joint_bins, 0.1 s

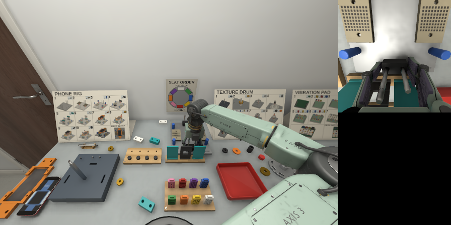R joints 75 104 -90 117 -77 83 41, 644 -119 39, 0 0 -100, 0 -100 0, 64. Torso joints 611. Base. Head 0 36. Camera 243 0 556, 81 0 -59, 0 -100 0

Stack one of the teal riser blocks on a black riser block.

129 129 130 128 130 129 128 136 128 128 128 128 128 128
